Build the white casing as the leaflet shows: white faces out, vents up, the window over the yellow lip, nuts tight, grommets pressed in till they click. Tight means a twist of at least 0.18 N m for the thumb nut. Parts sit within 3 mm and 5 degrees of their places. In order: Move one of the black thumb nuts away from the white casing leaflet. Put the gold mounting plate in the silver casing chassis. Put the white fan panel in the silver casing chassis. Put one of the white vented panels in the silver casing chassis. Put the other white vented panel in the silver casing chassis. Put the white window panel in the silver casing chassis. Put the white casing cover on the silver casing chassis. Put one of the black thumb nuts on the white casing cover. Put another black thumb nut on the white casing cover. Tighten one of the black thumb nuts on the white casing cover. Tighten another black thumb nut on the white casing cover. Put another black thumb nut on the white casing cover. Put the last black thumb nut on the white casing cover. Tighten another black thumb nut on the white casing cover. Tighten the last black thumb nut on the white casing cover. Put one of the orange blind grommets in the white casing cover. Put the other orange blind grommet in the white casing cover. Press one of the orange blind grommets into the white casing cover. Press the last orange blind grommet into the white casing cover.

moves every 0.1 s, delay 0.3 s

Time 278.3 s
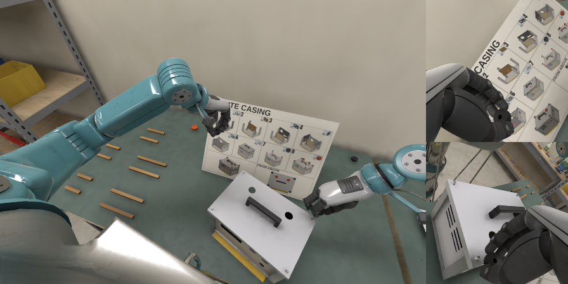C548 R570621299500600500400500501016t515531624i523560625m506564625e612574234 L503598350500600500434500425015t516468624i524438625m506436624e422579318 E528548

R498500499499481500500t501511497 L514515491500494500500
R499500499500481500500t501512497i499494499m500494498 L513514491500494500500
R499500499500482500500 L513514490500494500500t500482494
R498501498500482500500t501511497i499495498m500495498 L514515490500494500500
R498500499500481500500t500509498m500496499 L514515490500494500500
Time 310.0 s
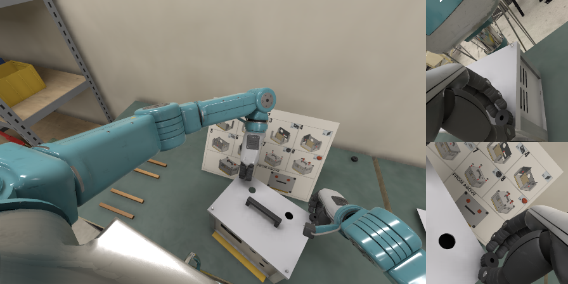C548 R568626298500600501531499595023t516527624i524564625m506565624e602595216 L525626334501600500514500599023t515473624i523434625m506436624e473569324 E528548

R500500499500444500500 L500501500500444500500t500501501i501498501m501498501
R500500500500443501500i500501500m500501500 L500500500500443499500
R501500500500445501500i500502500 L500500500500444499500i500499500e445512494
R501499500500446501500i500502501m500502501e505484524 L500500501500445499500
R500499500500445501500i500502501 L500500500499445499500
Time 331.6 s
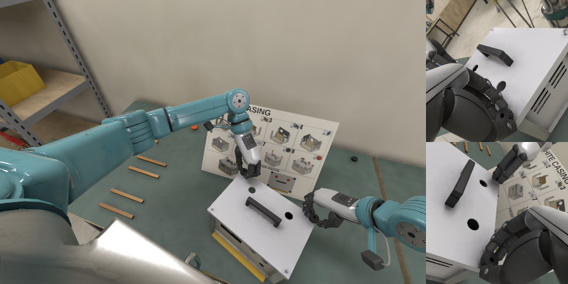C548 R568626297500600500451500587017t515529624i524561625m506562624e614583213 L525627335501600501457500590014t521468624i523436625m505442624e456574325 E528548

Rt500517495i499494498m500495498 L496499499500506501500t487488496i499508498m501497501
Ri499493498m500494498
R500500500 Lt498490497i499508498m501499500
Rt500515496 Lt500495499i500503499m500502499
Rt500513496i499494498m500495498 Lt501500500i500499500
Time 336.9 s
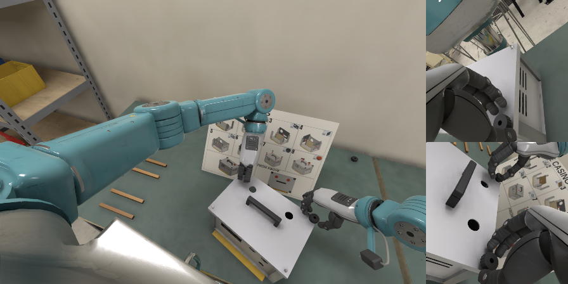C548 R568627298500600500449500586028t514525624i524568625m507568625e613583214 L525627334500600500513500599030t515477624i524432625m506432625e472568325 E528548

R499498501500453501500t501504500i500495500m500496500 L501499501499454499500t500495500i500504500m500504500
R499498500500475501500 L501499500499475499500t500495500e474504499
R500500499i500495500m500496500 Lt500495500m500504500
Rt500498500i500495500m500496500 Lt500500499i500504500m500499500
Rt500498500m500496500 Lt500500499
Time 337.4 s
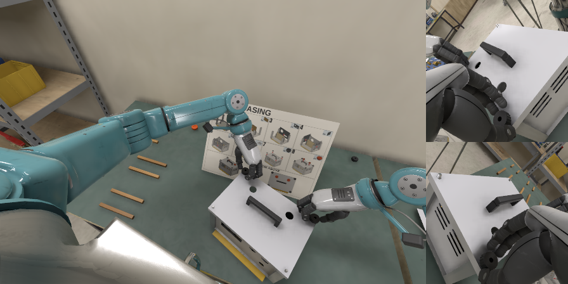C548 R568626298500600500403499524025t515526624i524566625m506567625e613579226 L525627334500600500439500579023t515472625i524433625m506434625e452575326 E528548

Rt501509498i499496499m500497499 Li500504500
Rt502522494i498492497m500493497 Lt501483496i499504499m500508498
Lt503470490i498511496m499515495
R500500501500510500500t502523493i498490496m500491496 L500500500500510500500t502475492i498508497m499511496
R500500501500532499500t502526491i498487495m499489495 L500500499500532500500t501476491i498508496m500511495
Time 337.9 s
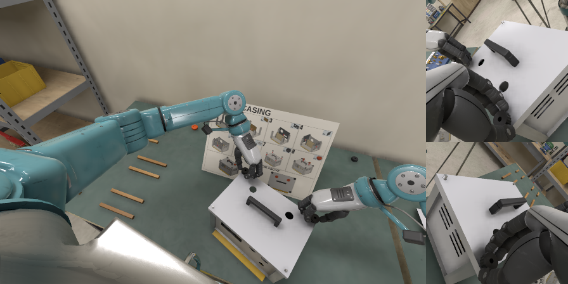C548 R568627298500600500403500523019t515527624i524561625m506561625e613579228 L526627335500600500437500577021t515472624i524439625m506434625e450575326 E528548

R500500501500549500500t503530488i498486494m499488494 L501500499500549500500t500475490i498509496m500513494
R501500501501555500500t506532487i498485494m499487494 L501500499500555500500t498473489i499510496m500514494
R501499502501547501500t510533485i497485493m500486492 L502499499500548500500t497469486i499511496m499515493
R501499503501527501500t513533486i496484494m500483492 L502498499500527500500t496467484i498512496m500515493
Rt515530488i496487495m499484493 L503498498500510500500t494470485i498507497
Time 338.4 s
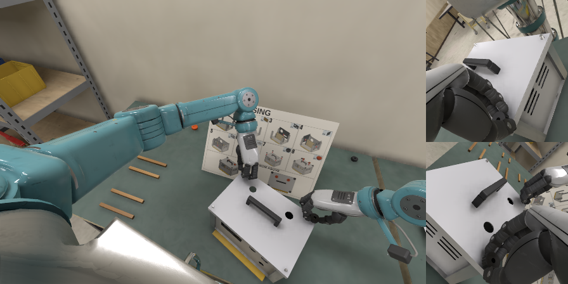C548 R568627297500600499425501566014t509531623i524559624m506561624e615580220 L525627335500600500480500598012t521467624i523442623m506438624e461572326 E528548

Rt517528490i497488496m498485494 L502499498t491474488i499506498m501514494
Rt516525491i498489496m498490496 Lt489478490i499505498m501511495
Rt516522493i498491497m499492497 Lt494480492i499504499m500510496
Rt509513497i498495498m500495498 Lt496481492i499503498m500509496
Rt500502500i499499500m500499500 Lt494490496i500499500m500504498
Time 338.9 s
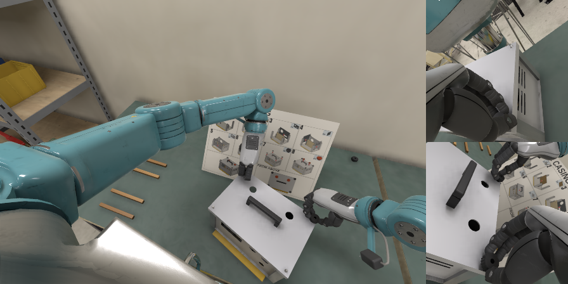C548 R568627298500600500451500587014t508530623i524558625m506560624e614582214 L525627335500600500514500599007t524464623i523444623m505438624e473568324 E528548

Rt498500500i500500499m500501500 Lt492504500i501492501m501497500
Rt499499500i500501500m500502500 Lt491510501i501489502m501494501
Rt500499500i500502500m500502500 Lt490510501i501490502m501494501
Rt501498499i500502500m500503500 Lt492508501i500495501
Rt503496500i500507500m500506500 Lt494505500m500499500
Rt506497500 Lt497502500
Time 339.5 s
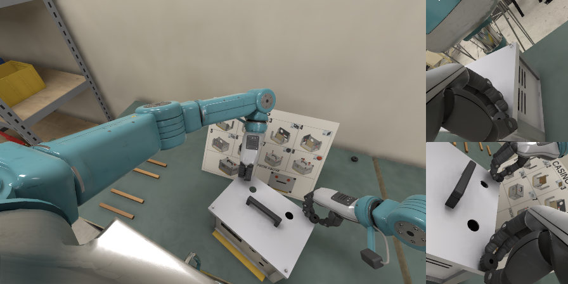C548 R568627298500600500451500587018t507528624i524560625m506561624e614582214 L525627335500600500514500599019t521469623i524436624m506435624e473568324 E528548

Rt506499501m500504501 Lt501499500
Rt505500501 Lt502498500
R500500500500492500500 L501500500500492500500
R500501499500471500500t502501500 L502500501500471500500t502498500
R501500499500454499500 L501501501500453500500t501499500e455512507
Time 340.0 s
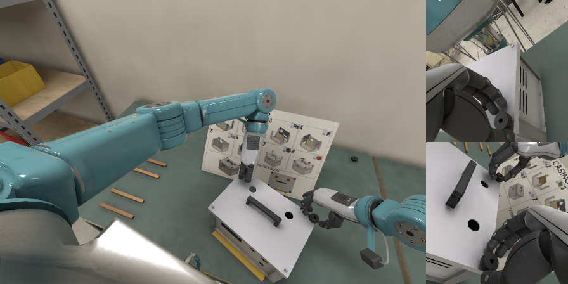C548 R568627298500600500451500587028t512524624i524567625m506567625e614582214 L525627335500600500515500599031t513477624i524431625m506431625e473568324 E528548

R501499500500446500500e496492532 L500500502500445500500t501499500
R499499500500450501500t500504500i500497500m500496500 L500499501499450499500t500497500i500504500m500503500
R499499500500470501500t500504500i500496500m500495500 L500499500499471499500t500496500i500505500m500504500
Rt500504500m500495500 L501500500500490499500t500496500i500505500m500504500
Rt500499500i500496500m500495500 Lt500496500i500505500m500504500
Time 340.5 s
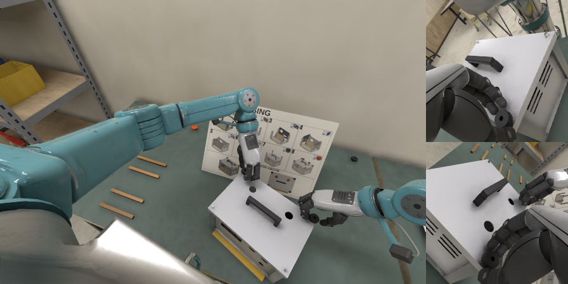C548 R568627297501600500412501547028t515525624i524568625m506568625e615578222 L526627335499600501459499591029t515475624i524431625m506431625e458572326 E528548

R500500500500500500500i500496500 Lt500501500i500504500m500504500
Rt501512497i499496499m500495498 Lt501491498i499504499m500503499
Rt503530490i498489496m499488494 Lt502476492i498510496m500508496
Rt505542480i497483492m499481489 Lt503470488i498513494m499511494
R500500500500507500500t504539481 L500500499499507500500i498514495
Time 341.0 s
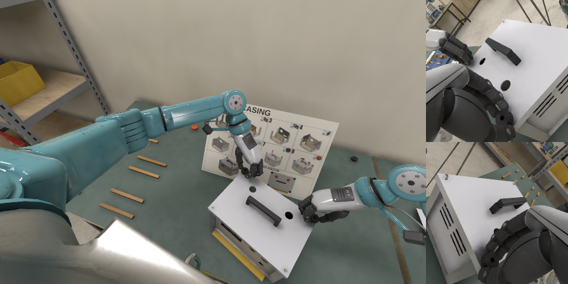C548 R568627297500600500403500523021t515526625i524562625m506562626e613578228 L526627335500600501437500577020t515473625i524438626m506437625e450575326 E528548

R500500501500527500500t502533486i497485495m499483492 L500500499500528500500t504469487i498516494m499512495
R500500500500546500500t500526491i498490497m497486494 L500499499500547500500t505466484i497519492m500514493
R500500500500554500500t502525491i498491497m496487495e502512466 L500499498500554501500t504466484i496520492
R501500502501550500500t507523492i498493498m497487495e494518473 L500499498500550501500t500468485i496518493m501512494
R502499503501532500500t512520493i498495498 L498499499500532501500t495469486i497517493m501508496
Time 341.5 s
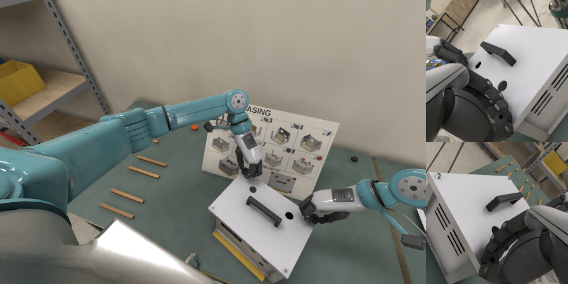C548 R568627297500600500408500538016t515530624i524560624m509562625e614579224 L526627335500600500450500587015t516468623i524438625m505439624e455574326 E528548

Rt514517495i498496498m499489495 L497498499t490472488m501505497
Rt515515496i498497498m499489495 Lt487475490i498516494m501503498
R502499502t514514496m499487494 Lt485478491i498514495m501501499
Rt510510497i499497499m500491496 Lt490485495i498510497
Rt501503499i500499500m500497499 Lt496496499i499503499m500500499
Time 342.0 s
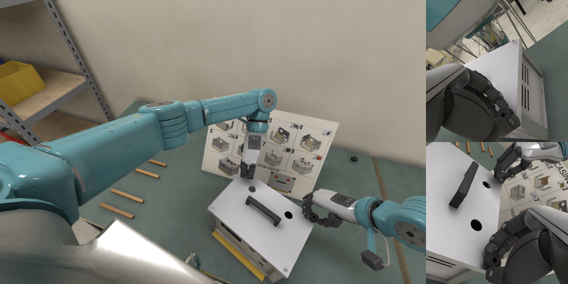C548 R567627297499600500450500587014t507532623i524559624m506564626e613584214 L526627335500600500513500599011t527467623i524437625m505444623e474568324 E528548

Rt498500500i500499500m500501500 Lt500501500i500499500m500499500
Rt497500500i500499500m500502501 Lt500501500
Rt498499499i500500499m500503500 Lt499502500i500499500m500497500
Rt499498499i499501499m500503500 Lt499502500i500498500m500496500
Rt501495500i499505500m500506500 Lt496505500i500495500m500491501
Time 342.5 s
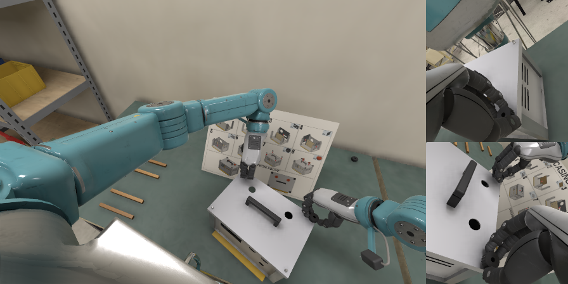C548 R568627298500600500450500587018t510530624i525562625m506563626e613584213 L526627335500600500513500599013t528468623i524436625m505444623e474568324 E528548

Rt504496501i499507501m500504500 Lt492505501i500496500m501490502
Rt505497501 Lt491504501i500498500m501491502
Rt505499501i500502500m500500499 Lt492502501m501496501
hold
Lt497500500
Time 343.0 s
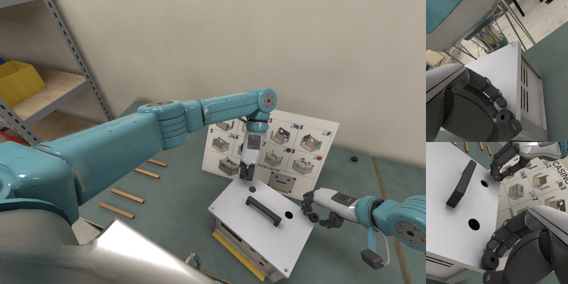C548 R568627298500600500451500587027t509526623i524567625m506569626e613584214 L526627335500600500514500599025t524473623i524431625m505435624e474568324 E528548

Rt501500500 Lt498500500
hold
hold
R500486500t501496500i500504500m500504500 L500486500t500504500i500496500m500496500e496490506
R502472499500501500500t501494500i500507500m500506500 L500472500t500506500i500494500m500494500e492483510
R511466495501505499500 L497465502499497499500
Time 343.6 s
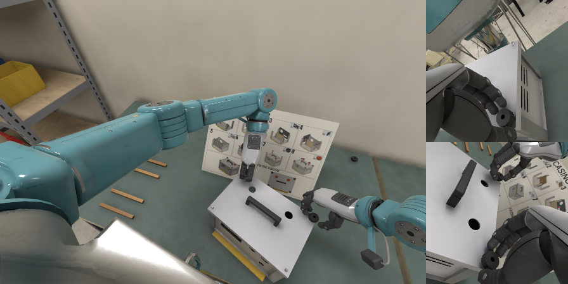C548 R568627298500600500451500587029t514525624i524569625m506569625e613584214 L526627335500600500514500599029t515476624i524431625m506431625e474567324 E528548

R521469491501510499500 L495468503498493498500
R532480487502514498500 L494479505498490498500
R539492485502517498500 L492491505498488498500
R542499484503518498500 L492498505498487497500
R542501483503519497500 L492500506498486497500
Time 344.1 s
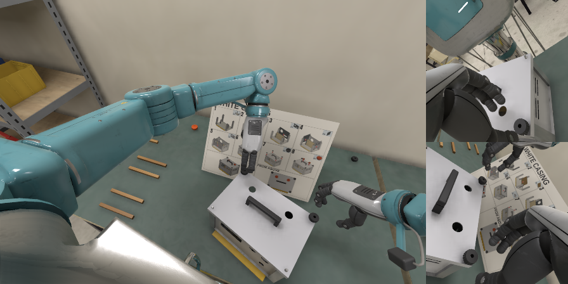C548 R574613295501600502460499591041t515519624i524575625m506575625e617579212 L525612336502600499508501600041t515481624i524425625m506425625e469561328 E528548

R542502483503519497500 L492500506497486497500
R542502483502519497500 L491500505497487497500
R542501483502518497500 L492500506498487497500
R542501483503518497500 L492500506498487497500
R543501484503519497500 L492499506498487497500
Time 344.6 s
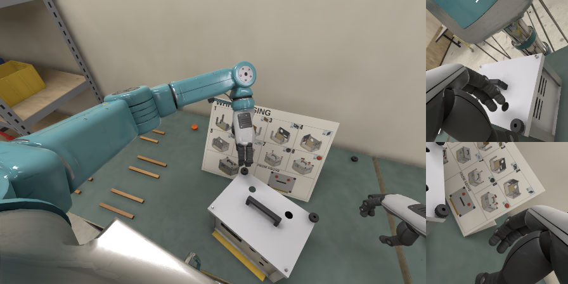C548 R596612287507600505492495600042t515519624i524576625m506575625e622571194 L521611339507600496483505598041t515481624i524425625m506425625e458563330 E528548

R543502484503519497500 L491500505497487497500
R542502484503519497500 L491500506497487497500
R541502483502519497500 L491500506498487497500
R540501482502519497500 L492498506498486496500
R539502480503518497500 L492498505498486496500
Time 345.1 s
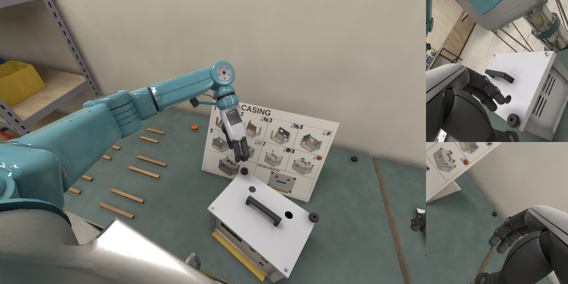C548 R619613278514599507526490596042t515519624i524576625m506575625e623561181 L517611341514599495461510591041t515481624i524425625m506425625e447566330 E528548

R537502478503518497500 L492496506497487497500
R534502476503519497500 L491495506497487497500
R531503474503519497500 L491493506497487496500
R528504472502519497500 L491492507497487496500
R526504469502519497500 L491490507497487496500
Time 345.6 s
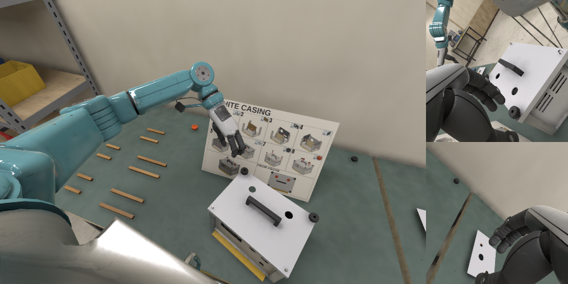C548 R640614267521598506556483581042t515519624i524576625m506575625e623551175 L513610345521598495440517578041t515481624i524425625m506425625e435568328 E528548

R524504467503519497500 L491488507497486496500
R521504464503519498500 L491487507496486496500
R518505463503519498500 L491485507496487496500
R517505461502519497500 L491484507496487496500
R516506460502519497500 L491484507496486496500
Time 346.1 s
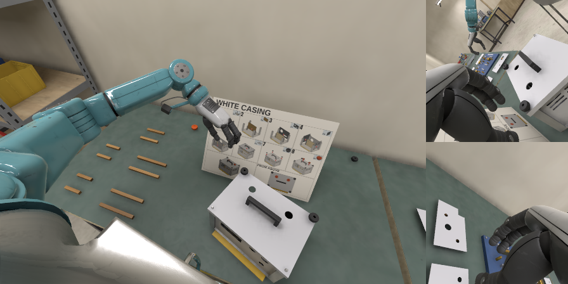C548 R654616251527596503579476557042t515519624i524576625m506575625e623539172 L508604348529596496424525560041t515481624i524425625m506425625e424568325 E528548

R516505460503519497500 L491484507496486496500
R516505460503519498500 L491483508497487495500
R516505460502519498500 L491483508497487495500e481489493
R516506461502519497500 L491483508496486496500
R516506460502519497500 L491484507496486496500
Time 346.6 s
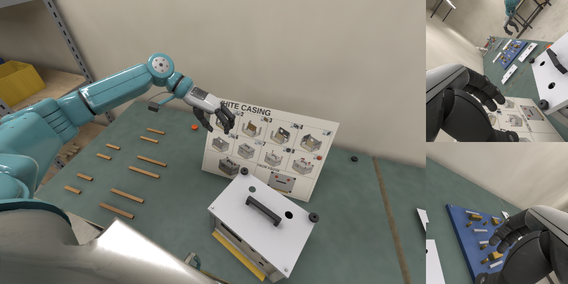C548 R663618230532595498592470525042t515519624i524576625m506575625e622530172 L504596352537593497414535537041t515481624i524425625m506425625e413566321 E528548

R516505460502519498500 L491484507496486495500
R516505460503519498500 L491484507496487495500
R515505461503519497500 L491483507496487496500
R515505462502518497500 L491484507497487496500
R514505465502516498500 L492485507497488496500
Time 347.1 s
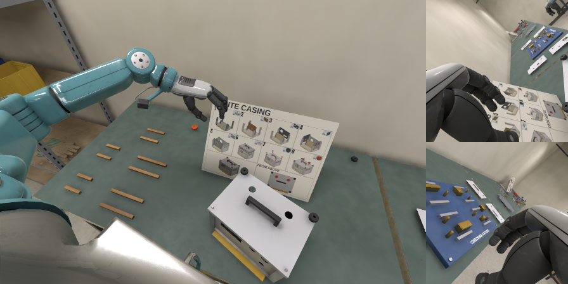C548 R672621209534594491593466491042t515519624i524576625m506575625e622528171 L499587356544590501411544512041t515481624i524425625m506425625e403561317 E528548

R511504473501513498500 L494489505497491497500
R508502482501509499500 L496492503498493498500
R504501491500505499500 L498496502
hold
hold
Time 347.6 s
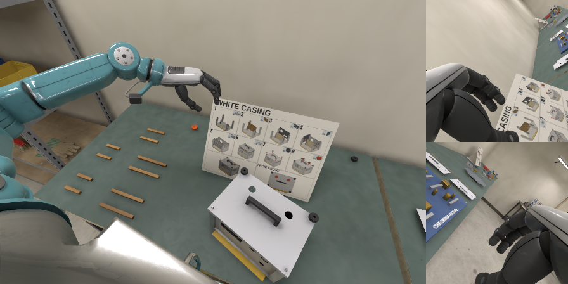C548 R679624191534593486586463464042t515519624i524576625m506575625e622529171 L495579360549587506414550492041t515481624i524425625m506425625e396555313 E528548

hold
R500500500
B500499505
B501498515
B501497526
B502496535
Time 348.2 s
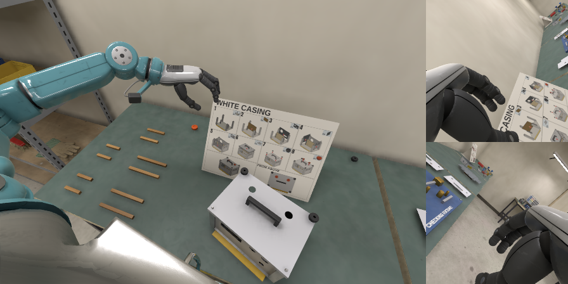C548 R679624190535593485584462462042t515519624i524576625m506575625e622529171 L495579360550587506414550490041t515481624i524425625m506425625e395554312 E528548

B502494544
B503493553
B503492561
B503491568
B504491573
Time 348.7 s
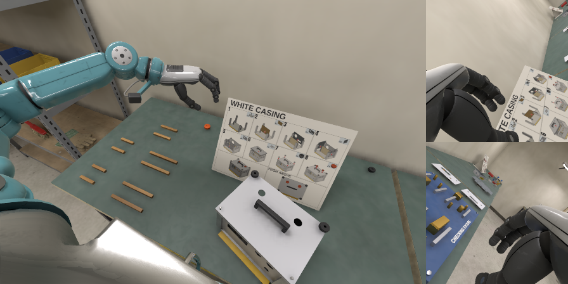C548 R680624190535593485584462462042t515519624i524576625m506575625e622529171 L495579360550587506414550490041t515481624i524425625m506425625e396554312 E528548

B504490576
B504490578
B504490579
B505490579
B504490577
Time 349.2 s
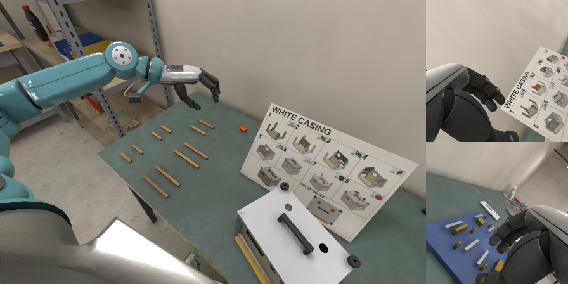C548 R679624190535593484584462462042t515519624i524576625m506575625e622530171 L495579360550587507414550490041t515481624i524425625m506425625e396554312 E528548

B504490574
B504491570
B503492564
B503493556
B502494548
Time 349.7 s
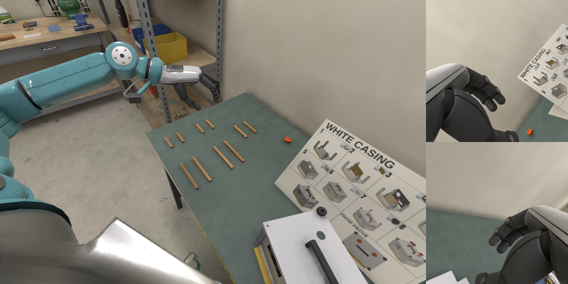C548 R679624190534593484584462462042t515519624i524576625m506575625e622530170 L495579360550587507414550490041t515481624i524425625m506425625e395554312 E528548

B502495539
B501496529
B501497519
B501499509
hold
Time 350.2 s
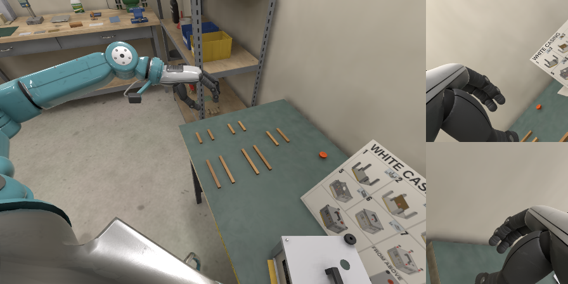C548 R679624190534593484584462462042t515519624i524576625m506575625e622530171 L495579360550587506414550490041t515481624i524425625m506425625e395554312 E528548

hold
hold
hold
hold
hold
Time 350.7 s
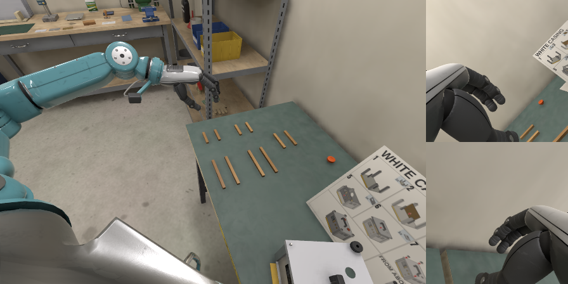C548 R679624190535593485584462462042t515519624i524576625m506575625e622529170 L495579360550587506414550490041t515481624i524425625m506425625e396554312 E528548

E495500
E477500
E448500
E415501
E386501
E364501
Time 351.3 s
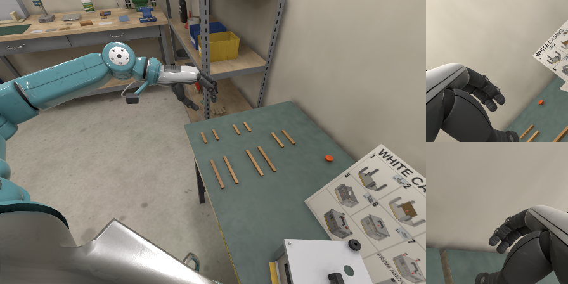C548 R680624194535593486585462464042t515519624i524576625m506575625e623529174 L492579360549587508414550488041t515481624i524425625m506425625e393554309 E527548

E354501
E355501
E369501
E393501
E426501
